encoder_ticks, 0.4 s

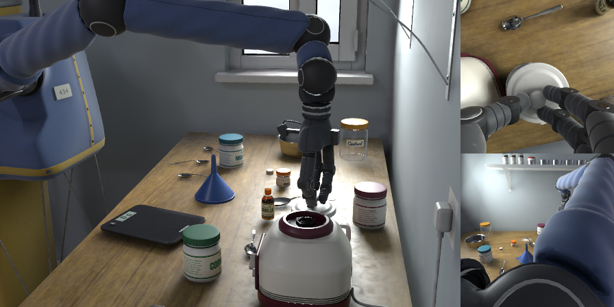R joints 116 25 -134 57 -75 37 39, 992 -381 142, 0 1 -100, 18 98 1, 12, tips 0 -21 176, 15 16 177, -15 10 178. Torso joints 506. Base. Camera 1186 -1565 618, -30 91 -30, 95 30 -2
3363,2329,528,2702,1198,2465,2496,12,0,-21,176,15,16,177,-15,10,178,506,0,0,2048

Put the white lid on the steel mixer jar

3355,2340,531,2710,1205,2453,2499,0,0,-12,173,15,7,174,-15,6,176,506,0,0,2048
